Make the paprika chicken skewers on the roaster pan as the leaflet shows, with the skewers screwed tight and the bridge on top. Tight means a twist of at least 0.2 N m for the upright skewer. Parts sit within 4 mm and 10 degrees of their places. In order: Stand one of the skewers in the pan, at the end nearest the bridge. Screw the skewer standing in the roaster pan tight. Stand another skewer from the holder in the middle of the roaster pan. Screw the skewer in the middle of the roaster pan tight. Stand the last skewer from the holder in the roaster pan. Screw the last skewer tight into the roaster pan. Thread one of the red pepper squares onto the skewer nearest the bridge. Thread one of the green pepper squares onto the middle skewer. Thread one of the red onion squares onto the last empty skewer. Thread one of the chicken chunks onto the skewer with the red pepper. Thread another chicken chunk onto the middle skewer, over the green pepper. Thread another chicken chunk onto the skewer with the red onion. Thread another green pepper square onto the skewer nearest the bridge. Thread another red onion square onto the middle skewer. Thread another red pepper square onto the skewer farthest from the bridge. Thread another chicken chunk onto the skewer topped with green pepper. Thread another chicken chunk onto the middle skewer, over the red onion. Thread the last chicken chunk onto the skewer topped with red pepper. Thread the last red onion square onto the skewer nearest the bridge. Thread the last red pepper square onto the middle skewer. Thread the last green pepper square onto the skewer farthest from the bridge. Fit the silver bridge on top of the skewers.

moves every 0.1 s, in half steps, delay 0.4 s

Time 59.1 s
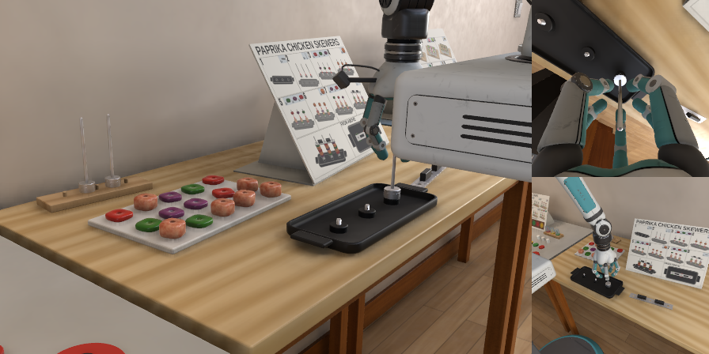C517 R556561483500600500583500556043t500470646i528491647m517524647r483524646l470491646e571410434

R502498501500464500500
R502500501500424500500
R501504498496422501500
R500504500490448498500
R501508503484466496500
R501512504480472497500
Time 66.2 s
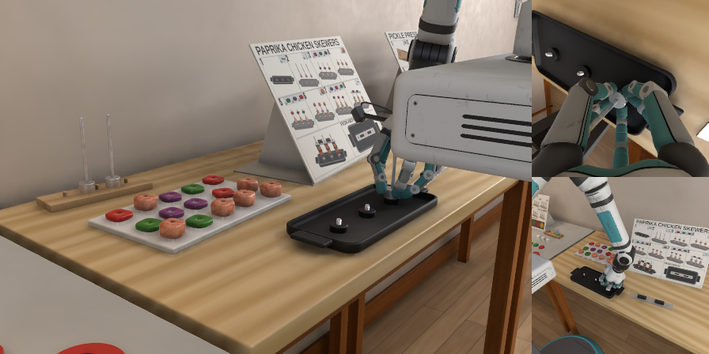C517 R557579484471590467591536519023t500478647i517495646m518508646r493515645l480494647e578430462

R501498492498502499500r515468475l521526481
Ri485502490
Rt500514492i490501494m491488490r513478485l517516487
Rt500503499i498500499m498497498r503494498l504504498
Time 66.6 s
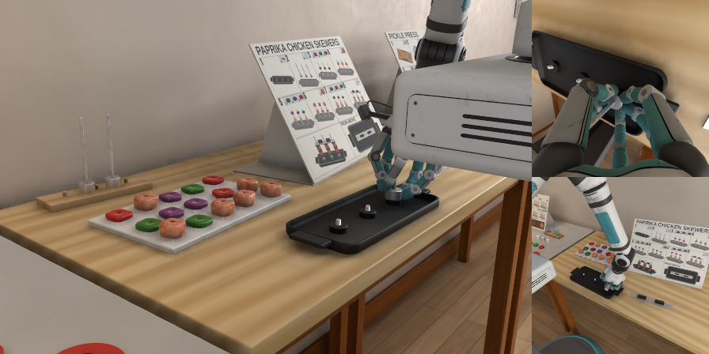C517 R557579484467590470593536507020t500481645i509500641m500515643r488516647l490481643e579429462

Rt500499500i501500500m500501500r499500500l499500500
Rm500501500r499500500
Rt500500499i500500499m500502500r499500500l499500500
Rt500500499m500502500r499500500l500499500
Rt500498499i502499499m501505500r497502499l497499500
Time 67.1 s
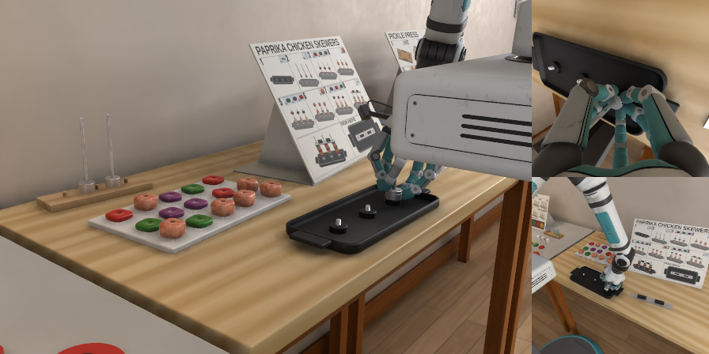C517 R557579484467590470593536506022t500480646i510500642m501515644r488518647l490481643e579429462

Rt500493500i512494501m510510501r494506499l491500501
Rt500492501i517491503m514514502r494507499l488502502
R501500498i519489504m516516503r497505500l488506503
Ri509495503m517516505l491507502
Rm514510504l495507502
